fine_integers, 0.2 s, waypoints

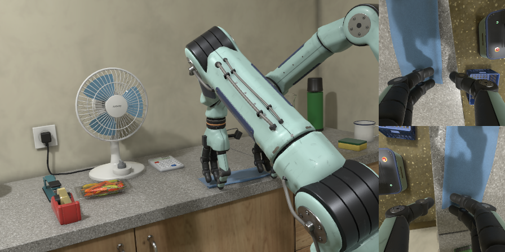R 672 -103 32, 12 -2 -99, 99 -12 12, 34, tips 0 -29 177, 15 27 178, -15 27 178. L 696 89 32, 12 -2 -99, -99 11 -12, 34, tips 0 29 177, 15 -27 178, -15 -27 178. Camera -394 722 457, 88 -44 -19, -46 -88 -7
67171,-10291,3187,22778,20250,1221,3395,0,-2917,17681,1517,2744,17807,-1517,2711,17797,69556,8903,3157,-20338,22847,-1408,3360,0,2883,17667,1517,-2709,17803,-1517,-2747,17816

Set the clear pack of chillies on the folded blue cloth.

66495,-10157,3563,23108,20574,582,3957,0,-3163,17698,1517,3051,17820,-1517,3060,17806,68792,8930,3533,-20624,23169,-664,3979,0,3174,17668,1517,-3052,17798,-1517,-3088,17818
